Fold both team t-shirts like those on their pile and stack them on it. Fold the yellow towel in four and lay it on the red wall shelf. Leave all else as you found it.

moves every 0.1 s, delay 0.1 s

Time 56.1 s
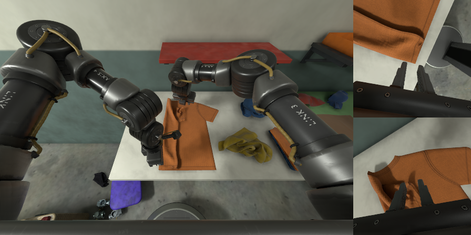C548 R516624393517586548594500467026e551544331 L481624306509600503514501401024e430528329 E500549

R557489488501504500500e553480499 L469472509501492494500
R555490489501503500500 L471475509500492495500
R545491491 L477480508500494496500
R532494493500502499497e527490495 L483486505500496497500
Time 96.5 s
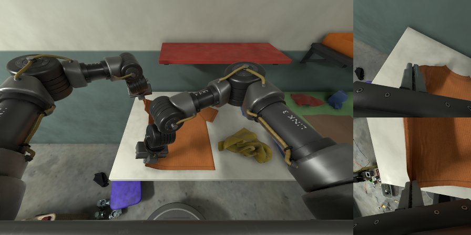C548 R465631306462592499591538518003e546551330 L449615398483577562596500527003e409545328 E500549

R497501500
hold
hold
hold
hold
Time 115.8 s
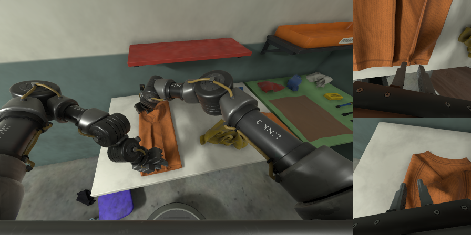C548 R449631385462580546578500563025e527555324 L485635303548587510585451519026e397561324 E500549

R512492492493514498500 L489492503496491509500
R519494488492516498503 L488493505495489509505
R524495485491516497500 L488493506495489508500
R531494484491517497500 L487493508495489508503
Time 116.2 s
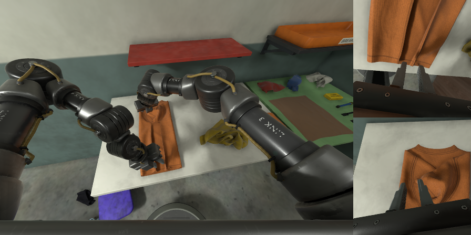C548 R455628381473585544588504547028e526551324 L480632304536593510587463532026e405547327 E500549

R536493482491517498500 L486492509496489509500
R542492479492517498500 L485492510496489509504
R548491476491517497500 L484491510495489509500
R550491473491516497500e532487509 L484491511495489508500
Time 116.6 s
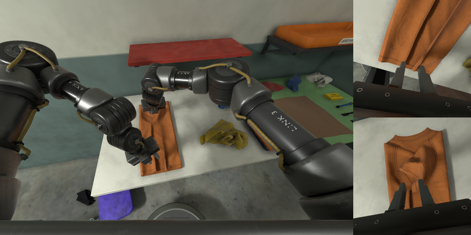C548 R469625374485591540597505526028e534547327 L474629308524597509584475547029e409537328 E500549

R550491472491516497505e532476506 L482490513495489508500
R551492471491516498503e531469504 L481490514496490508500
R552493472491516497500e530465501 L482490515496490508500
R552495471491516497500e531470500 L482490515496490508505
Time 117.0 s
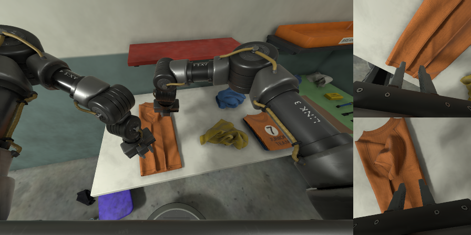C548 R488621363495595531600505504032e547539330 L467625313513599506579487560030e408530326 E500549

R553495469491515497500e532471498 L481491516496490508500
R549495471492513498500e531475497 L482493513496491507497
R538496477494510498500e525481497 L487494510497494505500
R525498486496507499500e515487497 L493496506498496503500
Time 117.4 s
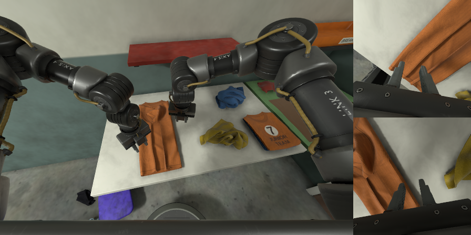C548 R507619352502597522599501485031e559528329 L460622318502600501571498570034e406524324 E500549

R511499493 L497498503
hold
hold
R500500500
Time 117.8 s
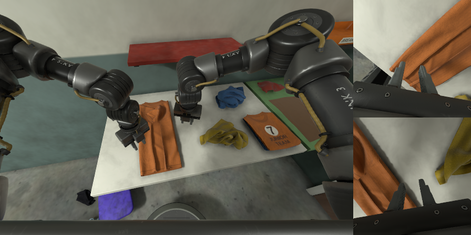C548 R512619350504598520598500480031e563524328 L459621319501600500569500572032e405523323 E500549

hold
hold
B496500503
B484500513
B468499527
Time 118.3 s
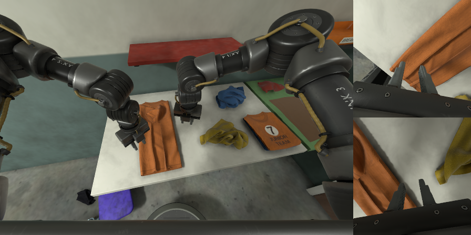C548 R512619350504598519598500480031e563524328 L459621319501600500569500572032e405523324 E500549

L499498495 B454498540
R497496493 B446498547
L498498494 B444498546
B450498542
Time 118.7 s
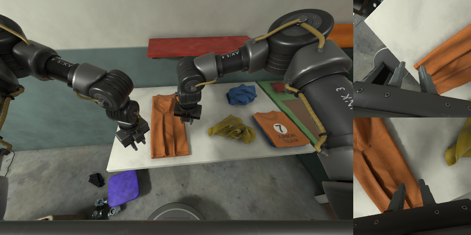C548 R512619350504598520598500481031e565524331 L459621319501600500570500572032e408523328 E500549

B462499533
B479499517
R502502503 L502501504
hold
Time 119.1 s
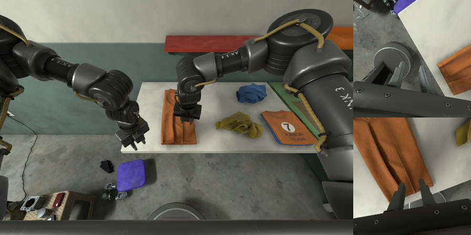C548 R512619350504598520598500480031e563524330 L459621320501600500569499572032e405523325 E500549

hold
hold
hold
hold
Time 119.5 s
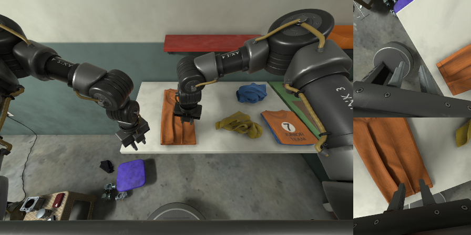C548 R512619350504598520598500480031e563524328 L459621319501600500569500572032e405523323 E500549

R500500501
hold
hold
L500500500
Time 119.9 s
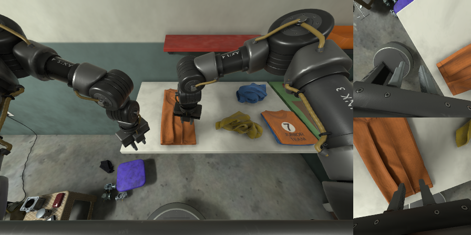C548 R512619350504598520598500480031e563524328 L459621319501600500569500572032e405523323 E500549

hold
R501501499500502500500 L501500501500499500500
R502502498500506501504 L503501502500497500500
R503504496500511502500 L506503504501494500500
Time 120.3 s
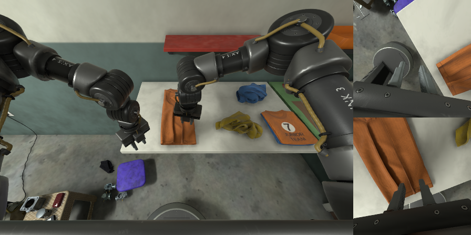C548 R512619350504598520598500479031e563524329 L459621320501600500569500573032e405523324 E500549

R504505495499515503500 L509504506502491499500
R505506494499517503497 L511504508502489499500
R505507495499518503500 L511504509501489499500
R504507495500518503500e504503501 L510505509501490500500
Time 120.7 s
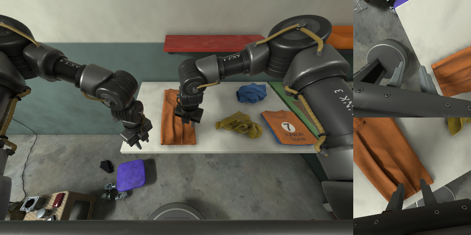C548 R513621348504598518592503460034e565526329 L463623322501600502560498580032e408524325 E500549

R504506495500518504500e502497499 L510505508502490500504
R505506494500518504500e502496499 L510504508502490500500
R505506494499518503500 L510504508502489499500
R505506494499518503500 L510504509502490499497
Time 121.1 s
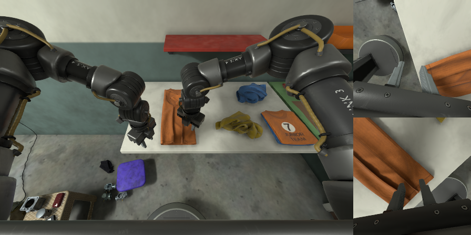C548 R515624346504599517579508439032e566527329 L467625325501600504548496588036e412526326 E500549

R504506495499518503500 L510506509502490499500
R504505495499518503500 L510506509502490499500
R504506494499518503504 L510506508501489499500
R504506494500518504500 L510506508501489500500
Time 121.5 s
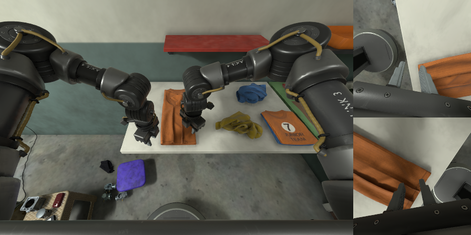C548 R517626344504599515564509423032e568529330 L470627328502600506537494593033e416529328 E500549

R503507494500518504500 L511506509502490500500
R504507495500518503500 L511506509502490500500
R504507494499518503497 L511505509502490499500
R503505494499517503500 L510505508502490499500
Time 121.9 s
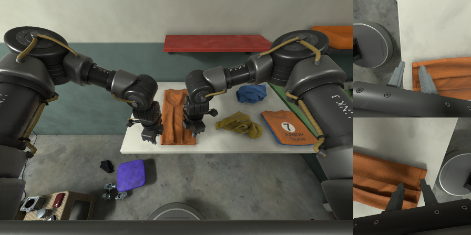C548 R518629342502599514540512409036e570533330 L475629332501600508521492597033e420531329 E500549

R503505493499517504500e507504500 L509504508502490499504
R504505494500518503500 L509504508502489499500
R505506494500518503500 L510504509501489499497
R504506495499516503500 L508504508501491500500
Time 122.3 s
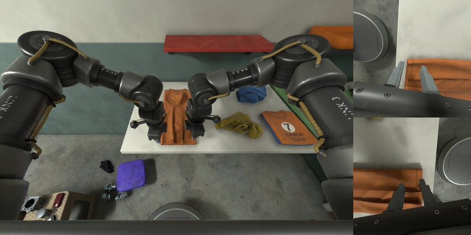C548 R520631339501599513516512402033e573535331 L478631336501599511507489599037e424533330 E500549

R503504496499512503500 L506503506501493500500
R502502498500507502500 L504502503501496500500e507498500
Le502499500
hold
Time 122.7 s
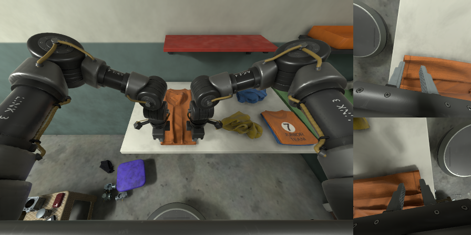C548 R521632338499599512501512401033e575537330 L481632338500599512499488599034e427534330 E500549

hold
hold
hold
hold
R500505499500500500504 L501505499
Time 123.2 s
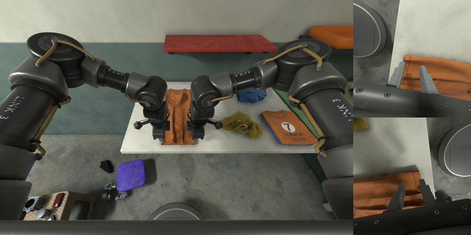C548 R521632338499599512501512401033e576537331 L481632338500599512499488599034e427534330 E500549

R499511499500500500503 L502512499500500500505
R499520498 L504520498
R500524499 L504523498
R500522499 L503521498500500500497
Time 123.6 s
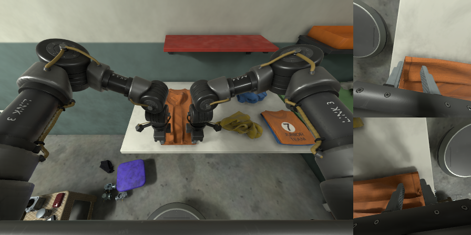C548 R520636338499599512501512401036e575541331 L481636337500599512499488599039e429538331 E500549

R499515500 L501515499
R498510500 L500511500
R499508500 L499509500
R500507500 L499507500
